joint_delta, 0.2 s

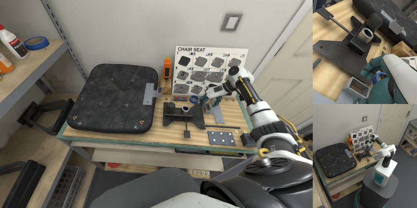R joints 20 51 72 84 -89 -78, 420 -487 69, 0 0 -100, 41 91 0, 46, tips 15 16 125, 23 77 125, 6 77 126, -10 40 66, -21 39 59. Torso joints 381. Base. Head -20 50. Camera 72 -32 677, 59 -22 -78, -34 -94 0

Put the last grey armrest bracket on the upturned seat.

R500494493494502493501t500500500i500500500m500500500r500500500l500500500 B500500500
